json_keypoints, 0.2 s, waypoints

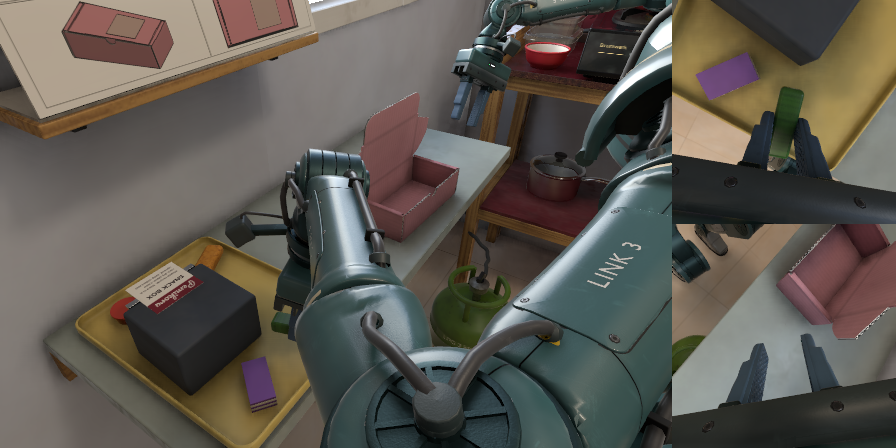R 448 -215 120, -3 53 -85, 47 76 46, 36. L 357 363 56, 18 9 -98, 42 -91 0, 22. Base. Camera 68 621 475, 54 -61 -58, -76 -65 -2
{"right": {"points": [451.7, -278.6, 221.5, 434.8, -235.9, 107.2, 461.0, -193.8, 132.6]}, "left": {"points": [335.2, 352.8, 173.6, 366.2, 343.9, 56.1, 348.2, 382.4, 56.1]}, "base": [0.0, 0.0, 0.000]}

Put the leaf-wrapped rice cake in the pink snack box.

{"left": {"points": [336.4, 348.8, 187.9, 366.9, 340.7, 70.4, 349.7, 377.6, 70.4]}}
